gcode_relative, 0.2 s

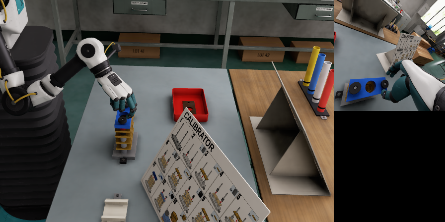R 448 -385 993, 0 0 -100, 78 -62 0, 45, tips 15 17 124, 23 76 126, 7 77 125, -10 40 66, -21 39 60. Base. Camera 498 -1347 1683, 8 81 -58, 100 -8 3

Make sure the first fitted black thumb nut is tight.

G91 G1 X0.4 Y6.9 Z0.4 A-0.1 B0.1 C8.0 S44.2
